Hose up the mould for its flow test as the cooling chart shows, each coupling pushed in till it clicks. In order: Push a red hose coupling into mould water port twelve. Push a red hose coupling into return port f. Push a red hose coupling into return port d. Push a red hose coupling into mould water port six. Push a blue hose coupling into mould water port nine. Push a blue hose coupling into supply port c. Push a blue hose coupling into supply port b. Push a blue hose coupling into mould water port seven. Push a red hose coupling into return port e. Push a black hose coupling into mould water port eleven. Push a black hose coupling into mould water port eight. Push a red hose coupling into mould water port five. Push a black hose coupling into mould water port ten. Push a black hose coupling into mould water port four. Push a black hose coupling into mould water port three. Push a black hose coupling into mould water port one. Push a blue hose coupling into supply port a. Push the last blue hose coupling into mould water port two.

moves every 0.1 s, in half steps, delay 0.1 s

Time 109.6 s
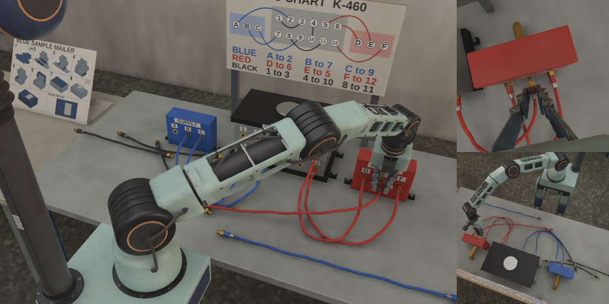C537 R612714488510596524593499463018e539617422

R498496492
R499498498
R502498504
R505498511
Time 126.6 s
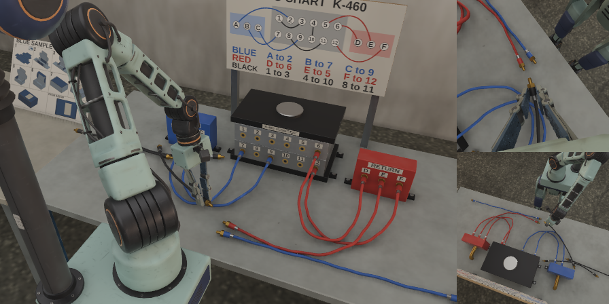C537 R484710473519597484436500423018e432575441

R604484426499470498500
R602486427499470498500
R602484432499470498500
R600482437497470499500
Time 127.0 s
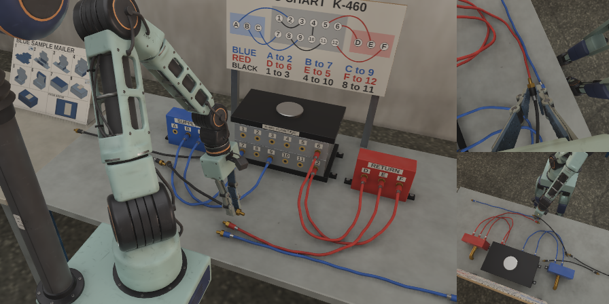C537 R507707457522597489455500411018e449567436

R597482444499466498500
R589480459499460498500
R570480509499452498500
R553480560499446498500
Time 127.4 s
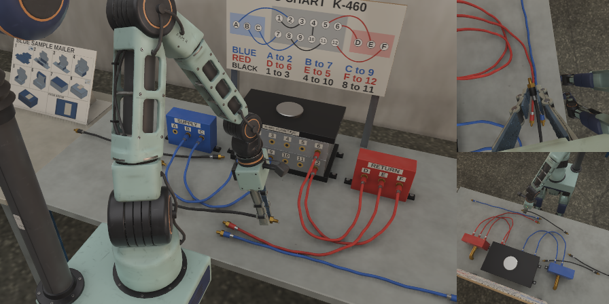C537 R525703450524597496484500401018e464562429

R543482584499444498500
R538482584501442497500
R538480582502444499500
R535478586502442499500
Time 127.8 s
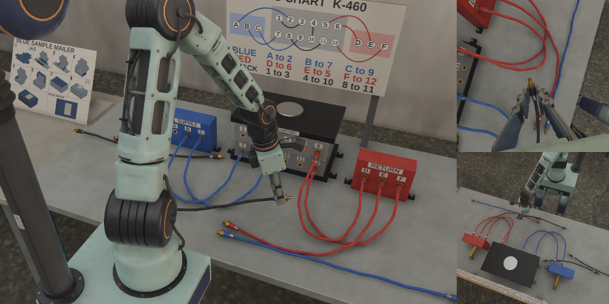C537 R534698468525597506526499404018e472564430

R535478585502442499500
R535478581502444499500
R536480583504442500500
R532486585503442501500
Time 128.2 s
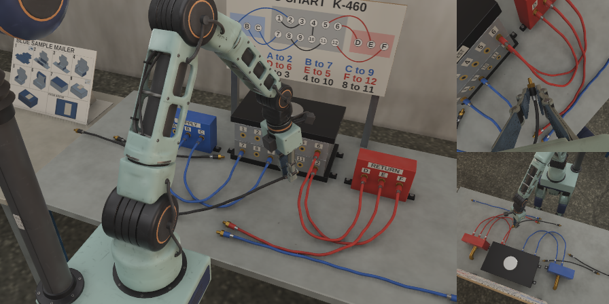C537 R542694486521596517565499424018e483566430

R530502581502446499500
R528526571502450499500
R521570550504458500500
R512604528503470501500
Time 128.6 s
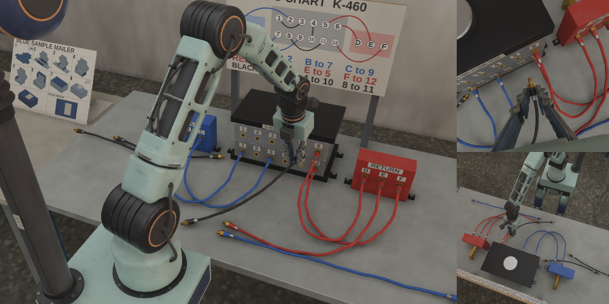C537 R548700501513596523588500453018e496575435

R506602517502480499500
R504576516502486499500
R507540523
R511514530
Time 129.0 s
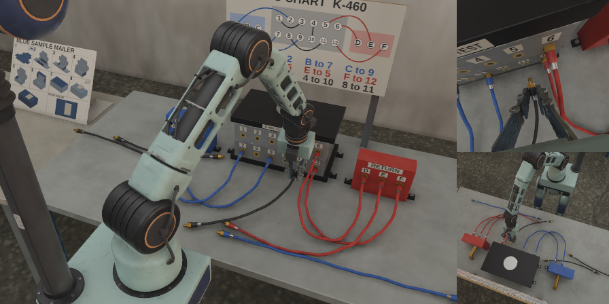C537 R550717505510596526593500463018e505586440

R507502523
hold
hold
hold
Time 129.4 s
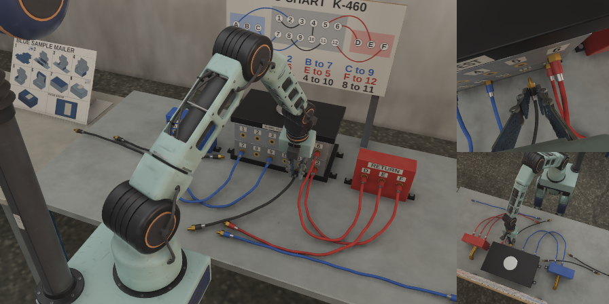C537 R551717508510596526593500462018e506588442

R505498511498498501500
R509498522498496501500
R511500526
R509502522
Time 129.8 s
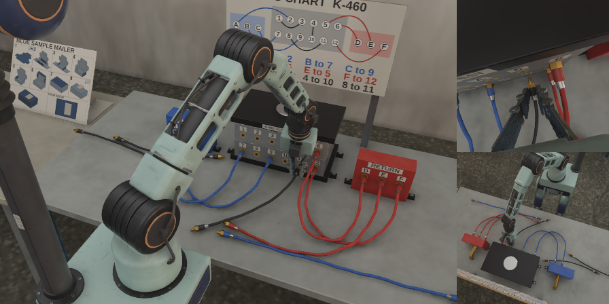C537 R553717512509596525593500464018e506590444

R505500513
hold
hold
R505498513
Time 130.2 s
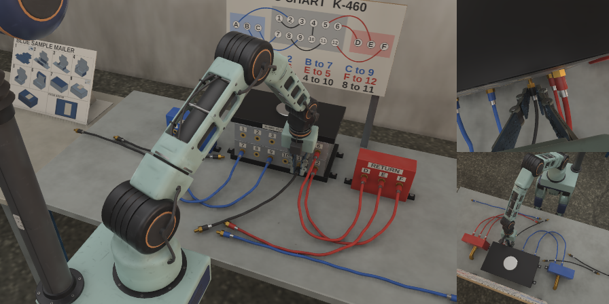C537 R553717513509596525593500464018e506591445

R510498524
R511496530
R511496530
R511496530
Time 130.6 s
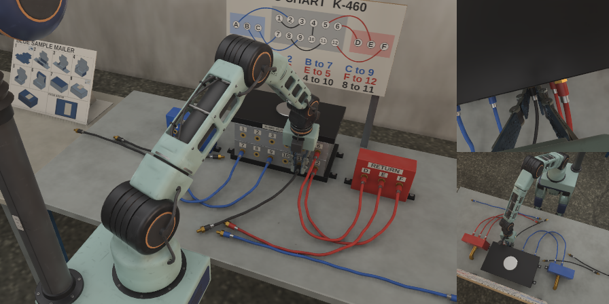C537 R554717516508597523593500464018e507594447

R511496526
R508494516
R505496509
R501496502
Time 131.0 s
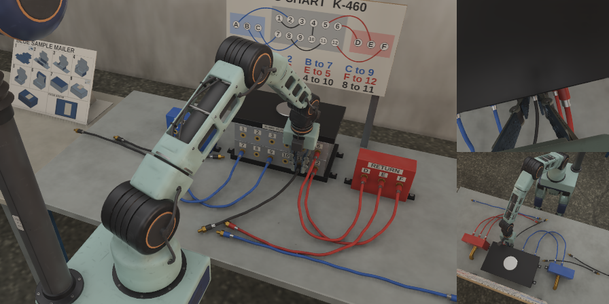C537 R554717516509597524593500464017e507594447

R499494498
R499494498
hold
R499494498
hold
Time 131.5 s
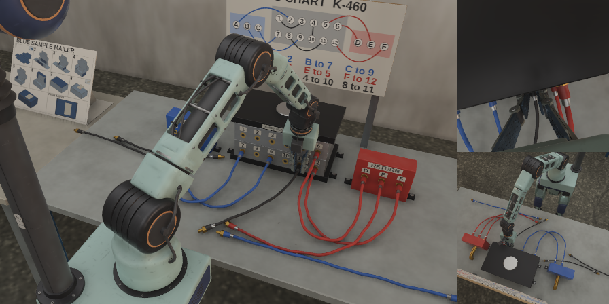C537 R554717516509597524593500464017e506593446

R499494498502500499515
R499494498502500499513
hold
hold
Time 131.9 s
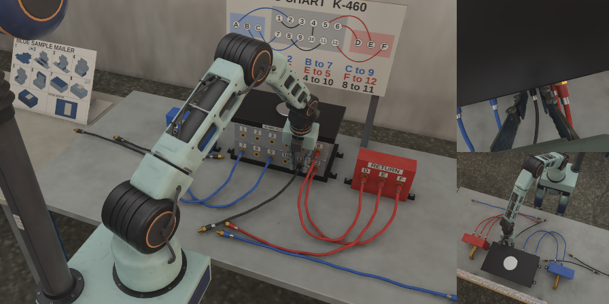C537 R554716516510596525593500464031e506592446

R499498498
R496476493
R495450487
R490418480500498500500
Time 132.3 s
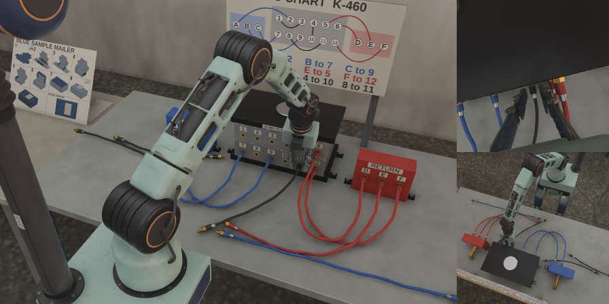C537 R554711514510596525593500464031e505589444

R485402474498492501500
R467422467498474501500
R454460463498458501500
R449488461498448501500
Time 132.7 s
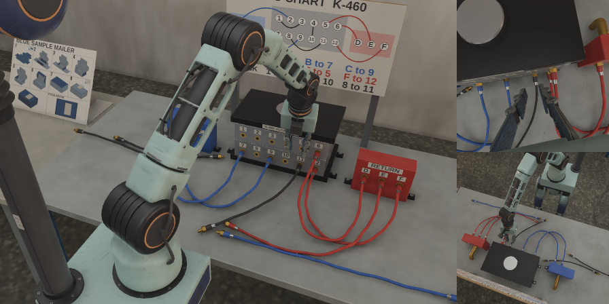C537 R547696508506596526598499481031e501577433

R447498462501444502500
R446500460501442502500
R446500460498444501500
R441502460498444501500
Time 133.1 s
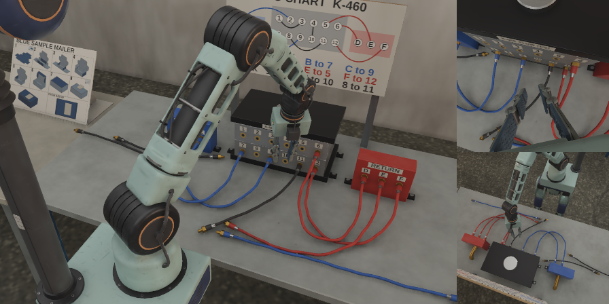C537 R536695499495596526597499523031e503572424

R440502461499444503500
R443500459499444503500
R449498458500444500500
R449500458500444500500
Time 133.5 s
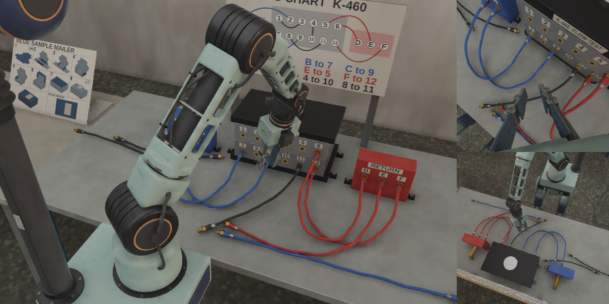C537 R524695490484596522579499561031e504570417

R450502460499444503500
R449502458499444503500
R449502457498444501500
R447502458498444501500
